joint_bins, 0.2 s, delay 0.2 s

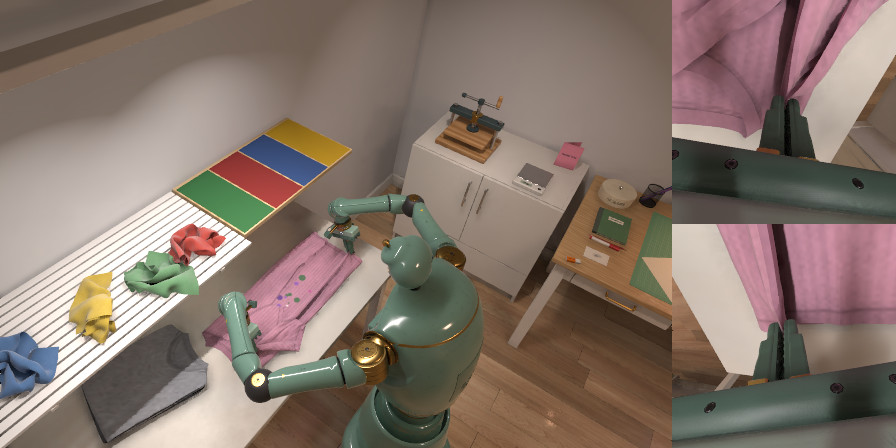R joints 103 42 -96 85 145 -123 -6, 519 -257 834, -36 -2 -93, 93 4 -36, 4. L joints 87 52 -73 88 147 -142 5, 500 333 835, -36 -1 -93, -93 -5 36, 3. Torso joints 200. Base. Camera -153 901 2302, 39 -60 -70, -79 -61 8

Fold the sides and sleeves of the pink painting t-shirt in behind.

125 123 127 119 130 126 125 4 128 123 124 118 130 125 127 12 128 128 128 128
